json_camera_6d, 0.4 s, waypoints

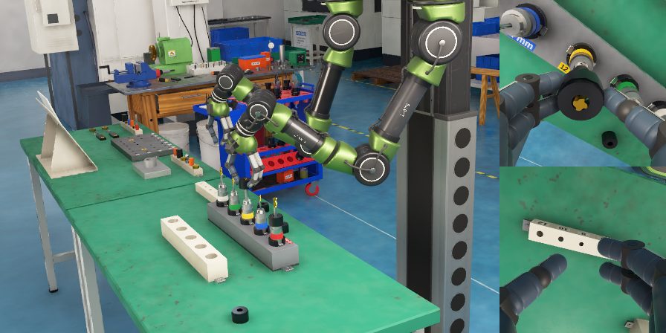R -103 -93 2311, 6 96 29, 72 16 -67, 26, tips 0 -22 145, 12 21 147, -12 21 146. L -14 40 1908, 6 95 29, -83 -12 54, 32, tips 0 24 145, 12 -24 146, -12 -25 146. Base. Camera 781, -6 -95 -29
{"right": {"position": [-0.103, -0.093, 2.311], "rotation": [0.689, -0.249, 0.681, 0.722, 0.159, -0.673], "gripper": 0.026, "thumb": [0.000, -0.022, 0.145], "index": [0.012, 0.021, 0.147], "middle": [-0.012, 0.021, 0.146]}, "left": {"position": [-0.014, 0.040, 1.908], "rotation": [-0.551, 0.273, -0.788, -0.832, -0.115, 0.542], "gripper": 0.032, "thumb": [0.000, 0.024, 0.145], "index": [0.012, -0.024, 0.146], "middle": [-0.012, -0.025, 0.146]}, "base": [0.000, 0.000, 0.000]}

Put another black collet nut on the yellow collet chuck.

{"right": {"position": [-0.103, -0.093, 2.311], "rotation": [0.689, -0.249, 0.681, 0.722, 0.160, -0.673], "gripper": 0.027, "thumb": [0.000, -0.022, 0.145], "index": [0.012, 0.021, 0.147], "middle": [-0.012, 0.021, 0.146]}, "left": {"position": [-0.012, 0.070, 1.916], "rotation": [-0.551, 0.274, -0.788, -0.832, -0.115, 0.542], "gripper": 0.017, "thumb": [0.000, 0.014, 0.143], "index": [0.012, -0.016, 0.144], "middle": [-0.012, -0.016, 0.144]}, "base": [0.000, 0.000, 0.000]}
